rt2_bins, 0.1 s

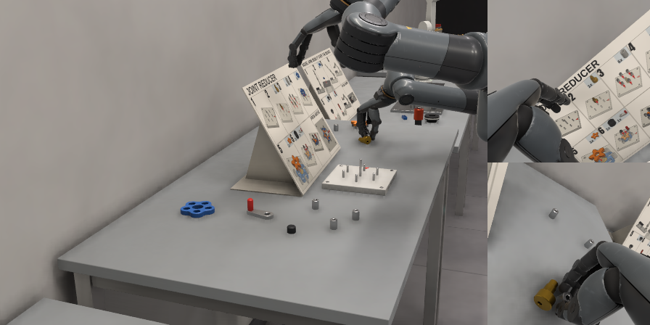R 473 -368 843, 0 -1 -100, 86 -51 1, 10, tips 16 31 124, 24 58 125, 6 57 125, -13 40 67. L 503 51 1134, 0 0 -100, -100 0 0, 96, tips 17 13 122, 29 -106 123, 6 -107 125, -18 -107 121. Camera 48 1517 1373, 39 -87 -31, -91 -40 -3

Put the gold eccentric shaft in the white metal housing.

0 127 127 130 128 126 130 255 128 129 128 128 128 128 128 128 128 128 128 127 128 128 128 128 128 128 0 128 128 128 128 128 128 128 128 128 128 128 128
